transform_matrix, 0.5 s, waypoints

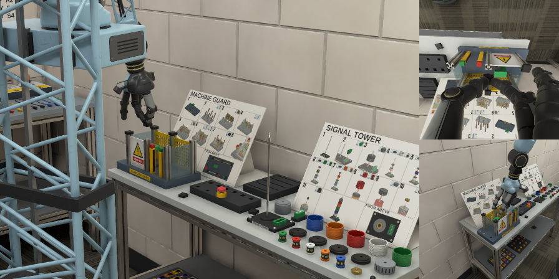R 725 257 228, 19 -6 -98, 37 93 1, 2, tips 0 -12 175, 30 97 176, 0 13 178, -30 97 176. Camera -1179 -1018 802, 85 45 -28, 47 -88 0
matrix: -0.908 0.372 0.195 0.725 0.366 0.928 -0.064 0.257 -0.205 0.013 -0.979 0.228; gripper: 0.002; thumb: 0.000 -0.012 0.175; index: 0.030 0.097 0.176; middle: 0.000 0.013 0.178; ring: -0.030 0.097 0.176

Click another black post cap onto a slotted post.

matrix: -0.908 0.364 0.207 0.723 0.358 0.931 -0.066 0.258 -0.217 0.014 -0.976 0.190; gripper: 0.000; thumb: 0.000 -0.002 0.170; middle: 0.000 -0.004 0.170
